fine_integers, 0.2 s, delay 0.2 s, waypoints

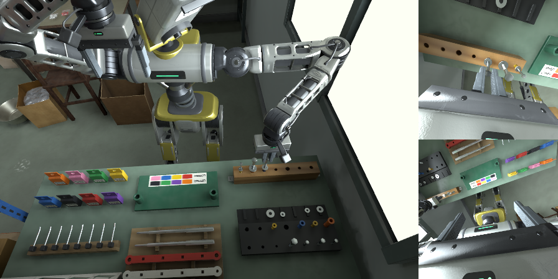R 275 -51 545, 0 0 -100, 0 -100 0, 110. L 263 341 148, 0 0 -100, 11 -99 0, 14. Base. Camera 715 207 881, -58 -9 -81, -7 100 -6
27484,-5116,54466,-31411,14,8,11000,26320,34136,14783,-31350,-1730,-1,1370,0,0,0

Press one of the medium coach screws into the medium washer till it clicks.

27482,-5105,54408,-31412,13,9,11000,26415,34119,14074,-31342,-1855,88,19,29,1,1
